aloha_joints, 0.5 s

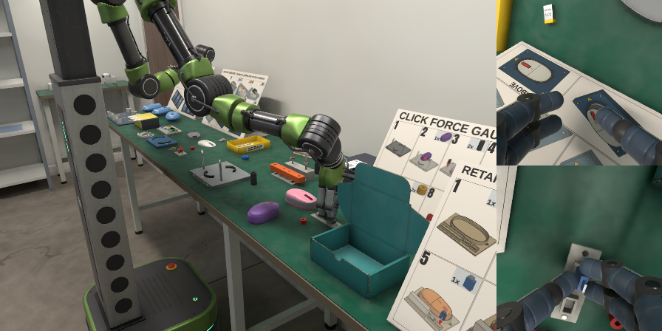R joints 71 28 57 40 -88 85, 331 -714 30, 0 0 -100, -93 -38 0, 2, tips 0 -9 146, 12 9 147, -12 10 147. L joints 14 9 104 -12 -112 -94, 508 281 132, 13 -46 -88, -23 85 -48, 28, tips 0 23 145, 12 -22 146, -12 -22 146. Torso joints 687. Base. Camera -295 -1385 505, 47 81 -35, 85 -52 -5
[0.248, 0.154, 1.815, -0.212, -1.956, -1.635, 0.22, 0.000, 0.023, 0.145, 0.012, -0.022, 0.146, -0.012, -0.022, 0.146, 1.232, 0.497, 0.998, 0.703, -1.543, 1.482, 0.02, 0.000, -0.009, 0.146, 0.012, 0.009, 0.147, -0.012, 0.010, 0.147, 0.687, 0.000, 0.000, 0.000]

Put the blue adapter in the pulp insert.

[0.249, 0.154, 1.815, -0.212, -1.956, -1.635, 0.22, 0.000, 0.023, 0.145, 0.012, -0.022, 0.147, -0.012, -0.022, 0.147, 1.227, 0.477, 1.110, 0.703, -1.610, 1.546, 0.00, 0.000, -0.004, 0.144, 0.012, 0.006, 0.146, -0.012, 0.004, 0.145, 0.687, 0.000, 0.000, 0.000]
